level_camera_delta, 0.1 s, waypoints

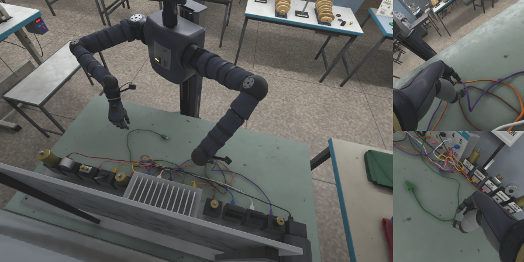R -315 797 578, 17 98 2, 7 0 -100, 10, tips 15 29 124, 16 64 125, 6 44 75, -10 40 66, -21 39 59. L 126 828 414, 17 98 -4, -27 0 -96, 13, tips 15 -27 124, 15 -67 126, 7 -43 74, -10 -40 65, -21 -40 56. Base. Camera 862, 4 82 57, 100 -5 0

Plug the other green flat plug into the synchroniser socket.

R500500500500500500499t500500500i499500501m500499500r500500499l500500500 L500498500500500500501t500501500i500500500m500500500r500500500l500501503 B500500500
